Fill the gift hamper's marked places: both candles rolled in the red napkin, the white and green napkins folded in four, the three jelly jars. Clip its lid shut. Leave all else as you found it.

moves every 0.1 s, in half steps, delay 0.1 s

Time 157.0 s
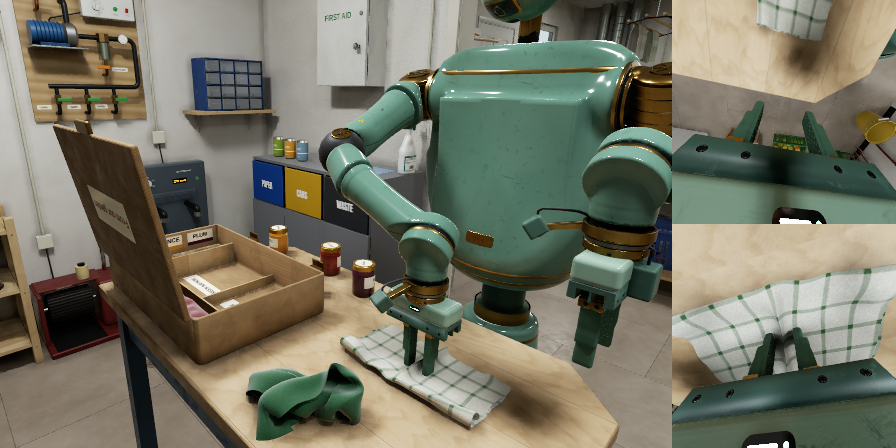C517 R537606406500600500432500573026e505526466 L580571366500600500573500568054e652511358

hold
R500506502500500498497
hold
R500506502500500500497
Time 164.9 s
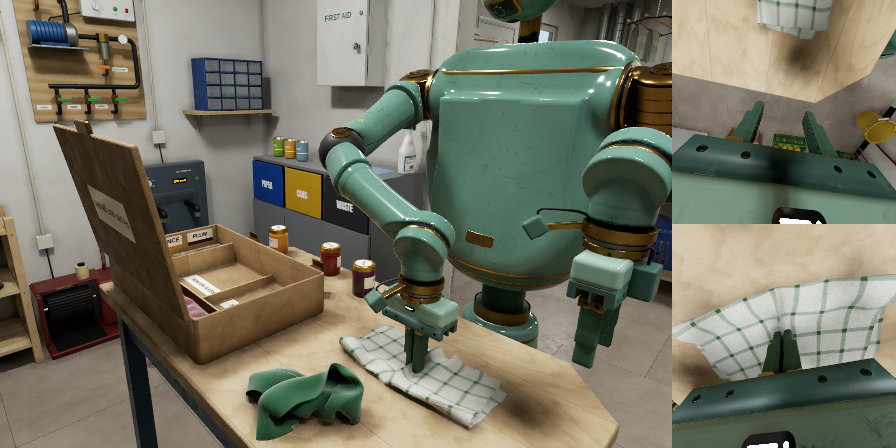C517 R535605404500600499432500573002e505525466 L580571366500600500573500568054e652511358

R500504500
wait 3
R500500500
R500502500
R500504502
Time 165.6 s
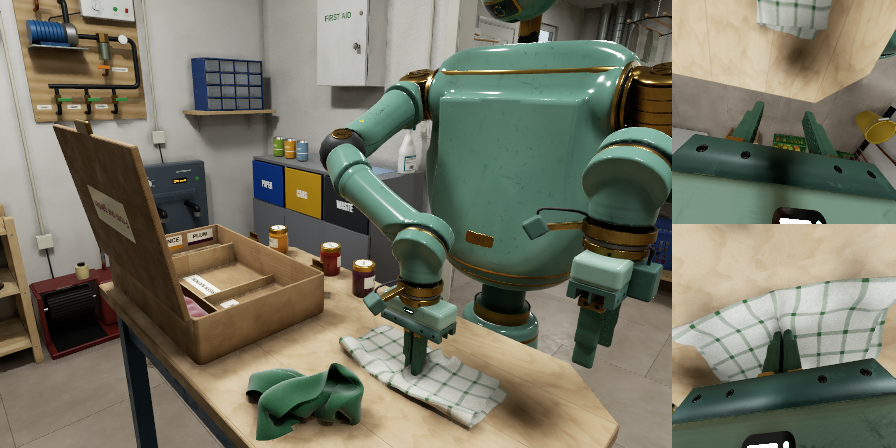C517 R534605404500600499432500573002e506526466 L580571366500600500573500568054e652511358

R500504502
hold
R500504500502500500505
R500500500
R500500502500500500507
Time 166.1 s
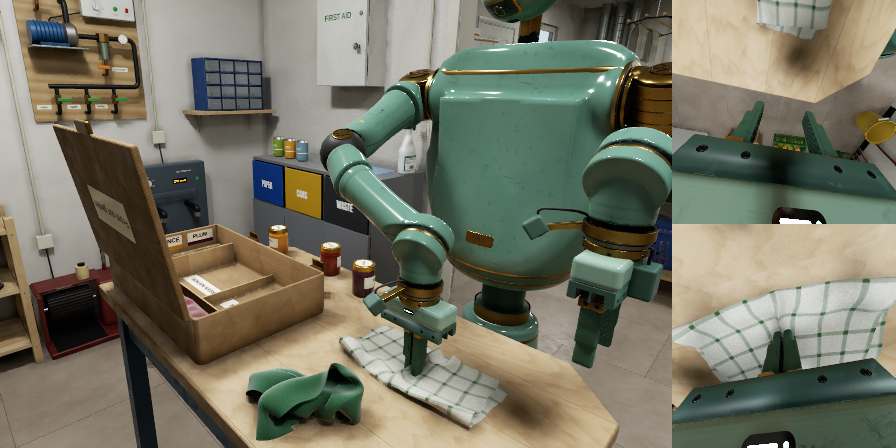C517 R534606404500600500432500573004e506526465 L580571366500600500573500568054e652511358

hold
R500502502500500500506
hold
R500502500500500500506
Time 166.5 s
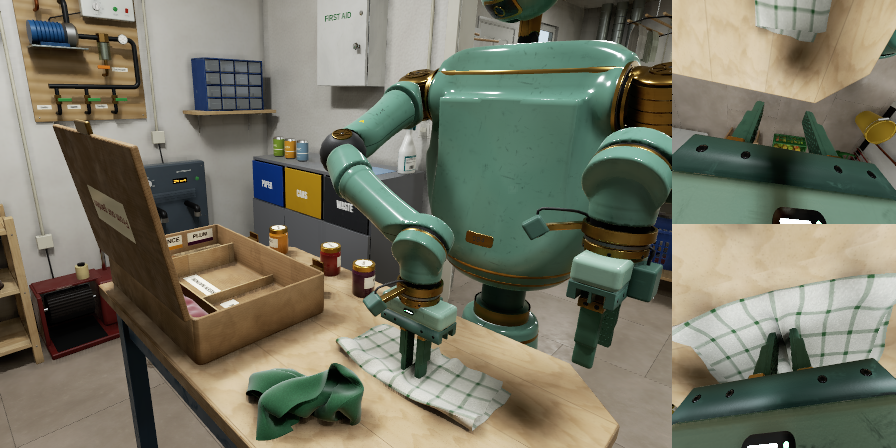C517 R534606404500600500432500573017e506526466 L580571366500600500573500568054e652511358

hold
R500502500500500500506
hold
R500504502500500500506
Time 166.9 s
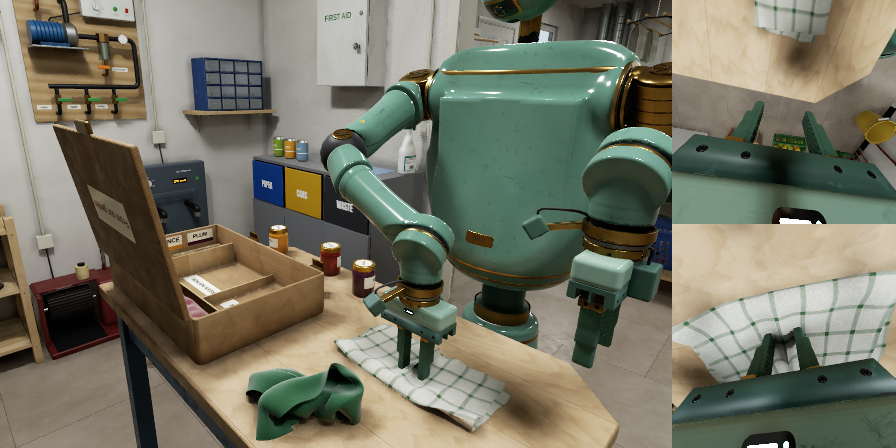C517 R535606404500600500432500573028e506526465 L580571366500600500573500568054e652511358

hold
R500502502500500500506
hold
R500504500500500500506
